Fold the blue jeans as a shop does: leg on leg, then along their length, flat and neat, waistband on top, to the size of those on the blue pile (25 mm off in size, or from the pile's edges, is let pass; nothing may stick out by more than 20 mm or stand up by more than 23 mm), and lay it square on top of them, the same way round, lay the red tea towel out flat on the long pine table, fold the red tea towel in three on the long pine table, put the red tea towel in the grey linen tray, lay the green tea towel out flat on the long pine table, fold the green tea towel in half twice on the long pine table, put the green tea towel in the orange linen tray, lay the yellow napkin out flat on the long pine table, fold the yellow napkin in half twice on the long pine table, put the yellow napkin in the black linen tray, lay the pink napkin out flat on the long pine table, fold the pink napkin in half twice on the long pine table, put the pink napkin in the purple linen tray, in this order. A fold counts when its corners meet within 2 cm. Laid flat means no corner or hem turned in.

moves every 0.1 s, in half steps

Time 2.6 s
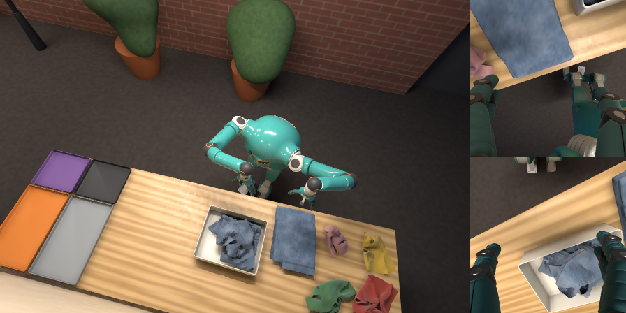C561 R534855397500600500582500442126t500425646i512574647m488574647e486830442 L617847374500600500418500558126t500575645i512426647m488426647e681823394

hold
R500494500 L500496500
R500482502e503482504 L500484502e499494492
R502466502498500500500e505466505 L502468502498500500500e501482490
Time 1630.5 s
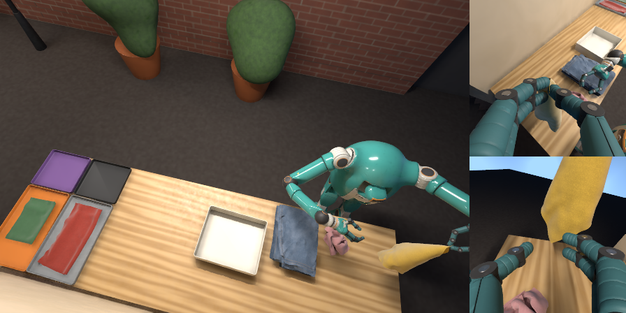C561 R691845327592525471478474406039t500471646i512528647m488528647e608860406 L743764298435566464453502588000t500508647i512495648m488494647e822787333

L488504486512466504500
L488502486508466508500
L490502486508466510500
L490502486508466510500
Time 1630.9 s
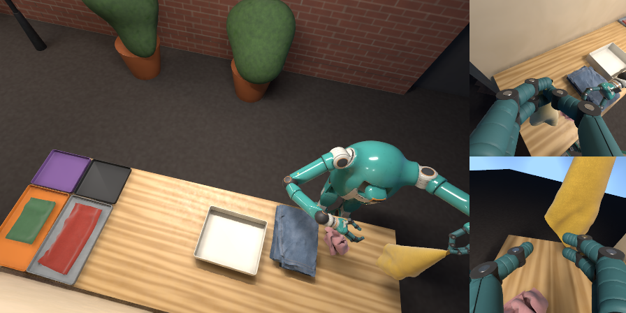C561 R691845327592525471478474406039t500471646i512528647m488528647e608860406 L741764295441566453432493573000t500502644i512497647m488499645e821785334

L486504486508466512500t500477485
R500500500 L486504484508466512500
L488504484508466510500
L488502484508466510500
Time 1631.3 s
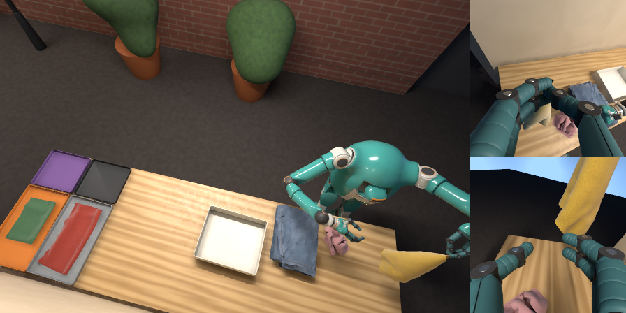C561 R691845327592525471478474406039t500471646i512528647m488528647e608860406 L739765291450564442417483553000t500502644i512497647m488499645e818783333

L488500486508466510500
L490498488508468510500
L494500494504480506500
hold
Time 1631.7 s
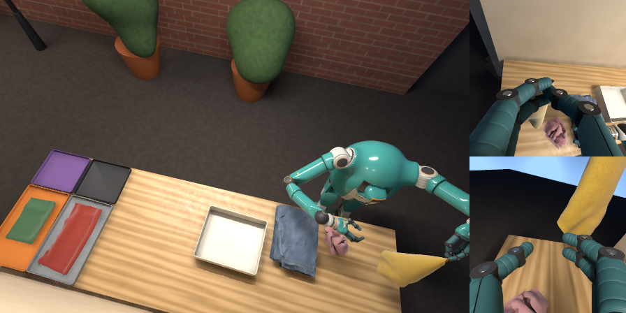C561 R691845327592525471478474406039t500471646i512528647m488528647e608860406 L737765289457565437410476536000t500502644i512497647m488499645e814780333

hold
L500498500
hold
hold
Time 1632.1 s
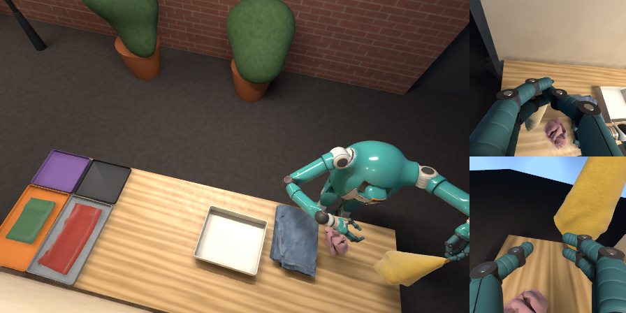C561 R691845327592525471478474406039t500471646i512528647m488528647e608860406 L737765289457564437410476536000t500501644i512498646m488499645e814780333

hold
hold
L498500498508490510500
L492500494516482520500
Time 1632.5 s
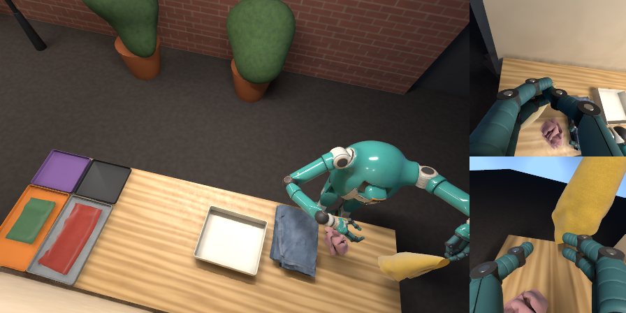C561 R691845327592525471478474406039t500471646i512528647m488528647e608860406 L737765288457565437410470530000t500501644i512498647m488499645e814780333

L490500492518480522500
L490500492518480524500
L492500492518480524500
L494500492520480524500
